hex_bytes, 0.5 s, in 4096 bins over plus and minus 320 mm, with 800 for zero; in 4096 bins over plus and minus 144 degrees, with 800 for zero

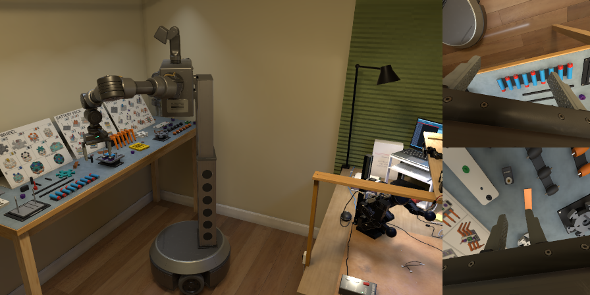R -482 769 2690, 0 100 0, 70 0 -72, 30. L -621 697 1678, 0 100 0, -79 0 -61, 110. Base. Camera 900, 0 36 93, 100 0 0

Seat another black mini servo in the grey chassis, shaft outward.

90E7E797B80180180DBAA800800800800800800000800800800
